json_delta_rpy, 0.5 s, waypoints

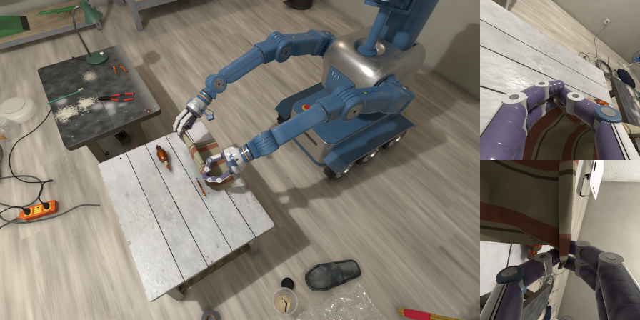R 903 -111 468, 86 24 -46, 39 28 88, 0, tips 0 -5 143, 12 8 145, -12 7 145. L 902 119 467, 86 -24 -46, 4 -86 51, 0, tips 0 5 144, 12 -3 145, -12 -7 147. Camera 1062 589 1266, -30 -48 -83, -85 52 1

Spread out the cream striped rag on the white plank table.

{"right": {"position": {"x": -25.8, "y": 0.6, "z": -36.5}, "rotation": {"roll": -0.5, "pitch": 5.1, "yaw": 0.3}, "thumb": {"thumb_x": 0.0, "thumb_y": 4.4, "thumb_z": -2.0}, "index": {"index_x": 0.0, "index_y": -4.5, "index_z": -1.9}, "middle": {"middle_x": 0.0, "middle_y": -4.6, "middle_z": -2.0}}, "left": {"position": {"x": -12.1, "y": -0.5, "z": -34.7}, "rotation": {"roll": 1.2, "pitch": 3.1, "yaw": 0.2}, "thumb": {"thumb_x": 0.0, "thumb_y": -9.6, "thumb_z": -4.9}, "index": {"index_x": 0.0, "index_y": 4.8, "index_z": -2.8}, "middle": {"middle_x": 0.0, "middle_y": 9.9, "middle_z": -4.1}}}
